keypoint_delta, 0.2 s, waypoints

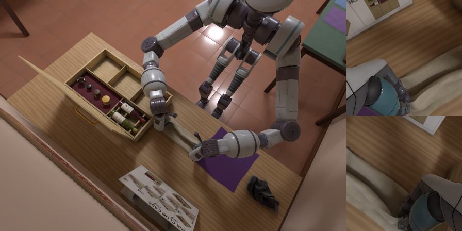R 68 1330 537, 43 78 45, -43 61 -66, 0, tips 21 45 154, 30 63 155, 5 59 154. L 259 1331 372, 28 78 56, 55 -61 57, 0, tips 20 -46 154, 29 -63 155, 6 -57 153. Base. Camera 2197, 7 91 40, 100 -8 0

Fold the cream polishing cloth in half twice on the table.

R503495504t501506498i500501499m500506500 L503496502500500501500500501t501496499i500499499m500492501 B500500500
